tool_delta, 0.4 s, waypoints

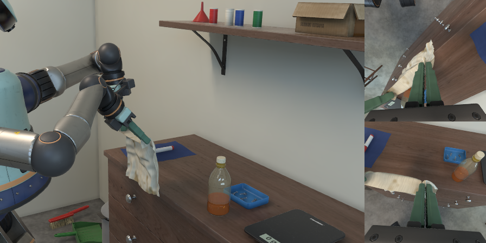R -95 380 1133, 54 72 43, 63 -1 -78, 2. L -171 381 1252, 19 98 -4, 12 1 99, 3. Camera 581, 1 28 96, 100 -3 0

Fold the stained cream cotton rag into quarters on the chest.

R470499520501497500501 L513495533500500500503
